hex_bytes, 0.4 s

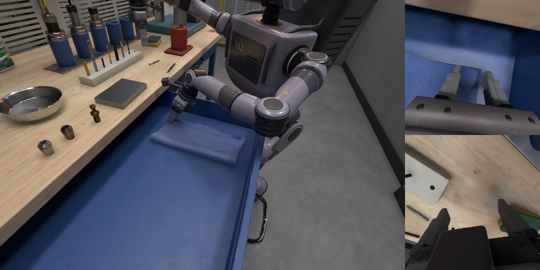R -271 299 1012, 0 100 0, -43 0 90, 94. L -90 484 660, -42 90 15, 34 1 94, 44. Camera 1260, 4 66 75, 100 -6 0

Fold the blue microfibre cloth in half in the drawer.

8008008008008008000008527FD70080B7E3805887
